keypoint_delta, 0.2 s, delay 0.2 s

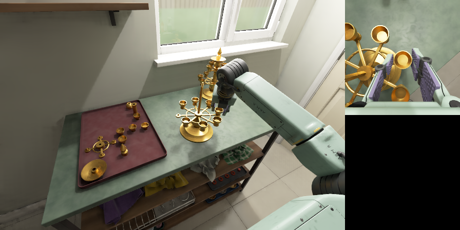R 215 386 537, 14 87 47, 96 0 -28, 39. Base. Camera 521, 0 62 79, 100 0 0

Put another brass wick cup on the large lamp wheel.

R500493500493500501507500497 B500500500
